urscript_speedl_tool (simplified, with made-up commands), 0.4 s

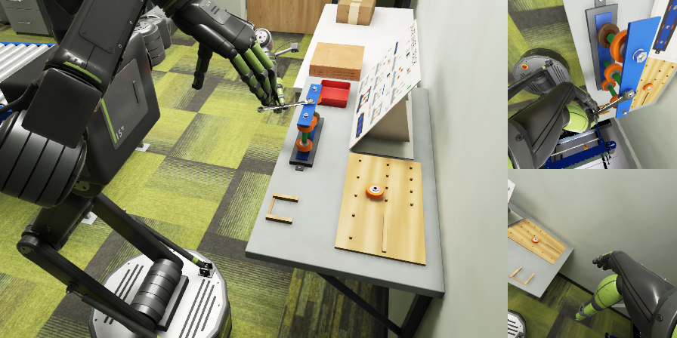R -43 317 549, 0 100 0, 96 0 -26, 96, tips 15 -12 123, 21 106 124, 4 106 125, -13 107 122, -28 104 102. L 64 650 1008, 22 7 -97, 2 -100 -7, 0, tips 14 -40 123, 23 -53 125, 5 -54 125, -11 -43 56, -22 -42 51. Base. Camera 1599, -2 67 75, 100 3 0

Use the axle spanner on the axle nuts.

right: speedl(in_tool([0.000, -0.001, 0.000, 0.00, 0.00, 0.00]), a=5)
right: rq_move(0)
right: set_thumb([0.000, 0.000, 0.000])
right: set_index([0.000, 0.000, 0.000])
right: set_middle([0.000, 0.000, 0.000])
right: set_ring([0.000, 0.000, 0.000])
right: set_little([0.000, 0.000, 0.000])
left: speedl(in_tool([-0.059, 0.017, 0.013, 0.00, -0.26, 0.03]), a=5)
left: rq_move(255)
left: set_thumb([0.000, 0.000, 0.000])
left: set_index([0.000, 0.000, 0.000])
left: set_middle([0.000, 0.000, 0.000])
left: set_ring([0.000, 0.000, 0.000])
left: set_little([0.000, 0.000, 0.000])
set_base([0.000, 0.000, 0.000])
